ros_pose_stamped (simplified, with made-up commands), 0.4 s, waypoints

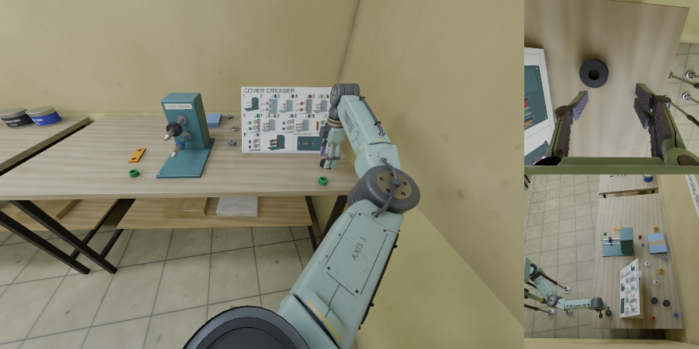R 763 -391 65, 0 0 -100, -99 11 0, 75. Base. Head -12 40. Camera 239 -17 475, 75 -15 -64, -20 -98 0
pose: {position: {x: 0.7634, y: -0.3908, z: 0.0646}, orientation: {x: 0.669, y: -0.744, z: 0.002, w: 0.000}}
gripper: {position: 0.0751}
base: {forward: 0.0000, left: 0.0000, turn_left: 0.000}
head: {pan: -0.202, tilt: 0.700}

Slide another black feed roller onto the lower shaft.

pose: {position: {x: 0.7637, y: -0.3906, z: 0.0647}, orientation: {x: 0.669, y: -0.744, z: 0.004, w: 0.001}}
base: {forward: 0.0117, left: -0.0138, turn_left: 0.000}
